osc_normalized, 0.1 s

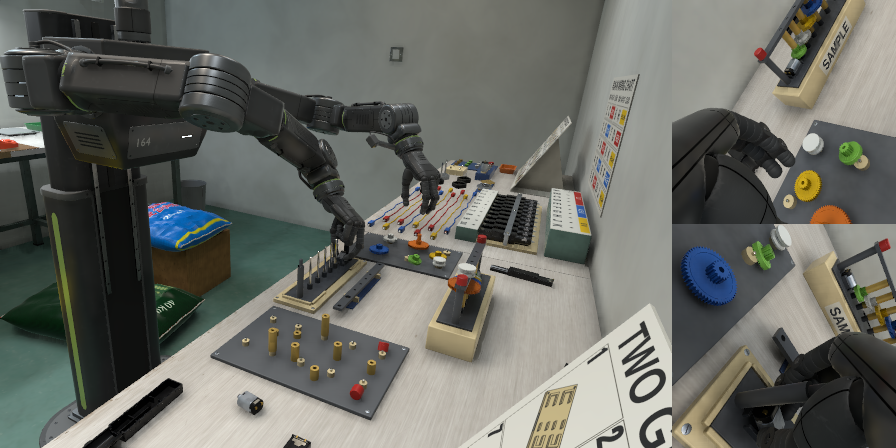R 504 78 32, -3 -31 -95, 100 0 -3, 14, tips 13 26 104, 20 54 105, 5 51 105, -8 35 51, -18 34 46. L 602 239 113, 0 0 -100, -87 50 0, 46, tips 12 -10 105, 20 -68 105, 5 -69 105, -8 -34 55, -18 -33 50. Base. Camera 829 -677 377, -39 86 -33, 90 43 6

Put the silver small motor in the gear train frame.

[-0.006, -0.008, 0.001, 0.000, 0.000, 0.000, 1.00, 0.000, 0.000, 0.000, 0.000, 0.000, 0.000, 0.000, 0.000, 0.000, 0.000, 0.000, 0.000, 0.000, 0.000, 0.000, 0.000, 0.000, 0.000, 0.000, 0.000, 0.000, -0.16, 0.000, 0.000, 0.000, 0.000, 0.000, 0.000, 0.000, 0.000, 0.000, 0.000, 0.000, 0.000, 0.000, 0.000, 0.000, 0.000, 0.000, 0.000]
